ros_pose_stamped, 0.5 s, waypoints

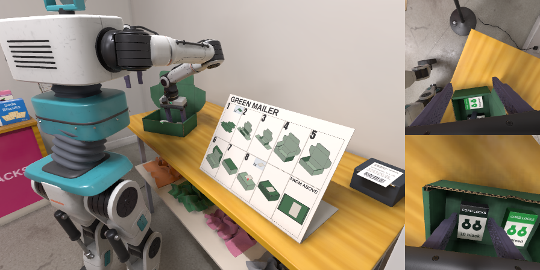R 501 -88 801, 21 0 -98, 0 100 0, 70. L 524 174 1005, 0 0 -100, 100 0 0, 90. Base. Camera -468 -657 1264, 83 37 -42, 39 -92 -3
right_pose: {position: {x: 0.5012, y: -0.0878, z: 0.8013}, orientation: {x: -0.002, y: 0.995, z: 0.001, w: 0.103}}
right_gripper: {position: 0.0698}
left_pose: {position: {x: 0.5237, y: 0.1741, z: 1.0052}, orientation: {x: -0.707, y: -0.707, z: 0.001, w: 0.002}}
left_gripper: {position: 0.0901}
base: {forward: 0.0000, left: 0.0000, turn_left: 0.000}

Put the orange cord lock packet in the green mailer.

right_pose: {position: {x: 0.5026, y: -0.1010, z: 0.8663}, orientation: {x: 0.003, y: 0.995, z: 0.000, w: 0.104}}
right_gripper: {position: 0.0693}
left_pose: {position: {x: 0.5237, y: 0.1741, z: 1.0051}, orientation: {x: -0.707, y: -0.707, z: 0.001, w: 0.002}}
base: {forward: 0.0001, left: 0.0000, turn_left: 0.000}
